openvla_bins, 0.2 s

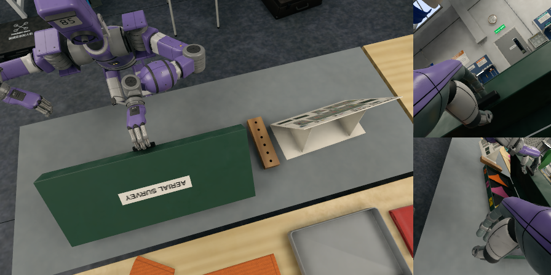R -670 -119 938, 2 38 93, 99 14 -8, 18, tips 15 30 124, 21 63 125, 4 63 125, -13 63 122. L -234 26 806, 21 91 34, -16 -31 94, 25, tips 15 -27 124, 21 -67 125, 4 -66 126, -13 -67 121. Base. Camera 1022, -2 -38 -93

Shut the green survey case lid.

128 128 128 128 128 128 47 128 128 128 128 128 128 128 128 128 128 128 128 127 124 136 128 128 128 64 128 128 128 128 128 128 128 128 128 128 128 128 128 128 128
